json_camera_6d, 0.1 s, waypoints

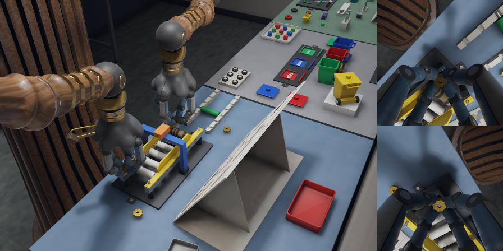R -178 113 1047, 3 77 63, 39 -59 70, 18, tips 0 -21 179, 18 6 178, 2 17 178, -19 0 178. L -42 -26 1210, 2 77 64, 52 -55 65, 19, tips 0 19 178, 19 0 179, -1 -19 178, -19 0 179. Base. Camera 827, -3 -77 -63
{"right": {"position": [-0.178, 0.113, 1.047], "rotation": [-0.918, -0.228, 0.323, 0.395, -0.591, 0.704], "gripper": 0.018, "thumb": [0.000, -0.021, 0.179], "index": [0.018, 0.006, 0.178], "middle": [0.002, 0.017, 0.178], "ring": [-0.019, 0.000, 0.178]}, "left": {"position": [-0.042, -0.026, 1.210], "rotation": [-0.856, -0.316, 0.409, 0.516, -0.552, 0.655], "gripper": 0.019, "thumb": [0.000, 0.019, 0.178], "index": [0.019, 0.000, 0.179], "middle": [-0.001, -0.019, 0.178], "ring": [-0.019, 0.000, 0.179]}, "base": [0.000, 0.000, 0.000]}

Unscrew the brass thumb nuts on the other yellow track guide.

{"right": {"position": [-0.179, 0.115, 1.045], "rotation": [-0.962, 0.191, -0.196, -0.273, -0.603, 0.750], "gripper": 0.004, "thumb": [0.000, -0.009, 0.172], "index": [0.002, -0.009, 0.169], "middle": [0.000, 0.003, 0.170], "ring": [-0.003, 0.002, 0.169]}, "left": {"position": [-0.042, -0.024, 1.210], "rotation": [-0.990, 0.106, -0.092, -0.138, -0.626, 0.768], "gripper": 0.004, "thumb": [0.000, 0.007, 0.172], "index": [0.001, -0.002, 0.169], "middle": [-0.001, -0.004, 0.169], "ring": [-0.001, 0.006, 0.169]}, "base": [0.000, 0.000, 0.000]}
